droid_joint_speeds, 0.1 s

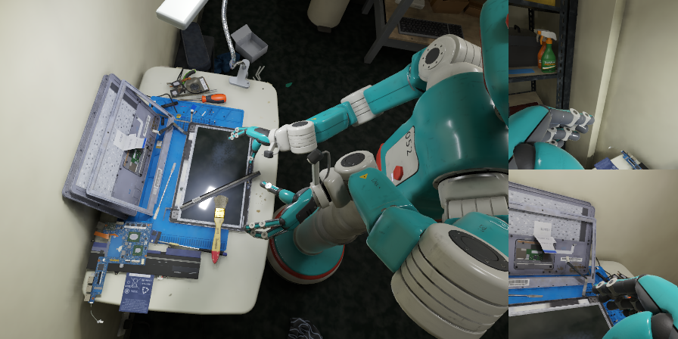R joints 18 13 -39 102 -23 -71 99, 391 -55 186, 46 35 -82, 70 -70 9, 63, tips 10 -8 81, 14 69 82, 3 70 83, -8 70 80, -19 69 68. L joints 138 29 -140 141 46 -94 -148, 359 143 396, 86 -19 -48, -21 -98 0, 63, tips 10 8 81, 14 -69 82, 3 -70 83, -8 -70 80, -19 -69 68. Torso joints 411. Camera 409 274 862, -8 -38 -92, -99 -10 12

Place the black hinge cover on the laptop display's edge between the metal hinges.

[0.33, -0.28, -0.30, -1.12, 0.21, 0.71, -0.22, 0.00, 0.000, 0.000, 0.000, 0.000, 0.000, 0.000, 0.000, 0.000, 0.000, 0.000, 0.000, 0.000, 0.000, 0.000, 0.000, 0.00, 0.00, 0.00, 0.01, 0.00, 0.00, 0.00, 0.00, 0.000, 0.000, 0.000, 0.000, 0.000, 0.000, 0.000, 0.000, 0.000, 0.000, 0.000, 0.000, 0.000, 0.000, 0.000, 0.000]
